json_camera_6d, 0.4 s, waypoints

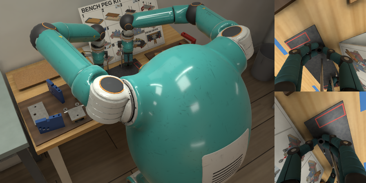R -52 -152 1336, -4 65 76, 18 75 -64, 10, tips 0 -14 144, 12 12 146, -12 12 145. L -181 -89 1275, -5 67 74, -8 -74 67, 10, tips 0 14 144, 12 -13 146, -12 -13 146. Base. Camera 934, 3 -66 -75
{"right": {"position": [-0.052, -0.152, 1.336], "rotation": [0.983, -0.108, 0.147, 0.178, 0.751, -0.636], "gripper": 0.010, "thumb": [0.000, -0.014, 0.144], "index": [0.012, 0.012, 0.146], "middle": [-0.012, 0.012, 0.145]}, "left": {"position": [-0.181, -0.089, 1.275], "rotation": [-0.995, 0.031, -0.090, -0.083, -0.741, 0.666], "gripper": 0.010, "thumb": [0.000, 0.014, 0.144], "index": [0.012, -0.013, 0.146], "middle": [-0.012, -0.013, 0.146]}, "base": [0.000, 0.000, 0.000]}

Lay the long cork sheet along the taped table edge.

{"right": {"position": [-0.047, -0.153, 1.337], "rotation": [0.987, -0.100, 0.128, 0.159, 0.755, -0.636], "gripper": 0.000, "thumb": [0.000, 0.014, 0.128], "index": [0.012, -0.011, 0.134], "middle": [-0.012, -0.010, 0.134]}, "left": {"position": [-0.187, -0.091, 1.274], "rotation": [-0.996, 0.014, -0.087, -0.069, -0.743, 0.666], "gripper": 0.000, "thumb": [0.000, -0.014, 0.128], "index": [0.012, 0.009, 0.135], "middle": [-0.012, 0.011, 0.134]}, "base": [-0.001, 0.000, 0.000]}
